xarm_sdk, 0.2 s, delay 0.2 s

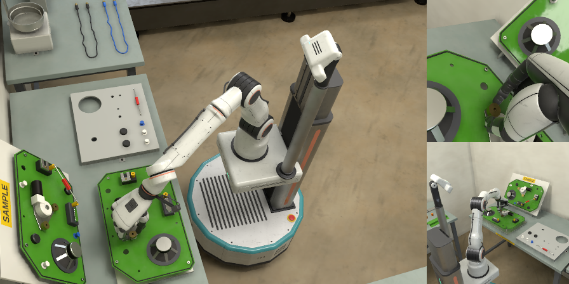R 643 374 53, 0 0 -100, 93 37 0, 12, tips 22 43 176, 22 90 178, 10 63 98, -14 59 88, -31 57 79. Base. Camera 689 1105 1601, -23 -55 -80, -96 26 9
arm.set_servo_cartesian([642.7, 374.0, 53.1, 179.9, 0.0, 111.9])
arm.set_gripper_position(73)
arm.move_thumb(21.6, 43.3, 176.3)
arm.move_index(22.5, 89.8, 177.9)
arm.move_middle(9.6, 63.0, 98.2)
arm.move_ring(-13.9, 58.8, 87.9)
arm.move_little(-30.6, 57.0, 79.0)
base.move(0.0, 0.0, 0.0)

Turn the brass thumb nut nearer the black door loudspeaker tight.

arm.set_servo_cartesian([642.7, 374.2, 53.3, 179.9, 0.0, 111.9])
arm.set_gripper_position(39)
arm.move_thumb(2.3, 48.4, 176.2)
arm.move_index(39.4, 84.8, 177.8)
arm.move_middle(9.5, 63.0, 97.4)
arm.move_ring(-14.0, 58.9, 88.1)
arm.move_little(-30.3, 57.0, 79.0)
base.move(-0.1, 0.1, 0.0)
